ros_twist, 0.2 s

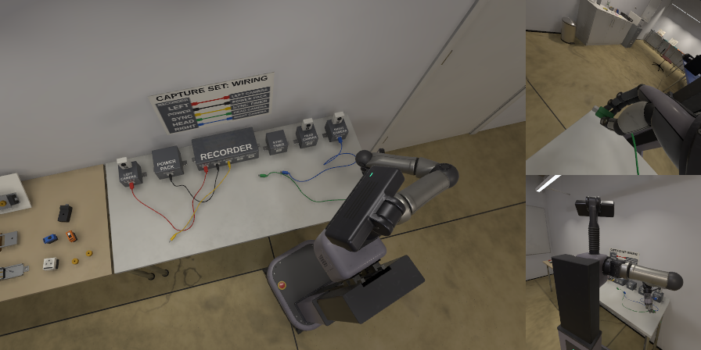R 201 -381 130, -1 -32 -95, -100 3 0, 8, tips 13 29 104, 20 49 105, 6 50 104, -8 36 47. Base. Camera 17 335 1514, 32 -20 -93, -50 -87 1

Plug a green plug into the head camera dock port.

twist: {linear: {x: -0.001, y: 0.002, z: 0.001}, angular: {x: 0.00, y: 0.00, z: 0.00}}
gripper: {position: 0.000}
thumb: {thumb_x: 0.005, thumb_y: 0.018, thumb_z: -0.006}
index: {index_x: 0.000, index_y: 0.000, index_z: 0.000}
middle: {middle_x: -0.004, middle_y: -0.006, middle_z: 0.002}
ring: {ring_x: 0.000, ring_y: 0.000, ring_z: 0.000}
cmd_vel: {linear: {x: -0.056, y: -0.080}, angular: {z: -0.11}}
